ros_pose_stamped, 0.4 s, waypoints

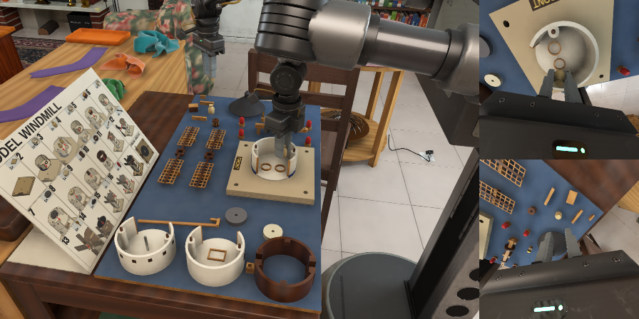R 709 -270 161, 0 0 -100, 73 -69 0, 24. L 447 31 102, -1 0 -100, -49 -87 0, 20. Base. Camera 432 808 661, 13 -78 -61, -99 -17 1
right_pose: {position: {x: 0.7085, y: -0.2705, z: 0.1613}, orientation: {x: -0.918, y: -0.396, z: 0.001, w: 0.001}}
right_gripper: {position: 0.0240}
left_pose: {position: {x: 0.4473, y: 0.0311, z: 0.1020}, orientation: {x: -0.968, y: 0.252, z: 0.006, w: 0.000}}
left_gripper: {position: 0.0202}
base: {forward: 0.0000, left: 0.0000, turn_left: 0.000}

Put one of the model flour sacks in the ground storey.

right_pose: {position: {x: 0.7083, y: -0.2691, z: 0.1619}, orientation: {x: -0.918, y: -0.396, z: 0.002, w: 0.000}}
left_pose: {position: {x: 0.4486, y: 0.0294, z: 0.0690}, orientation: {x: -0.968, y: 0.252, z: 0.003, w: -0.001}}
left_gripper: {position: 0.0000}
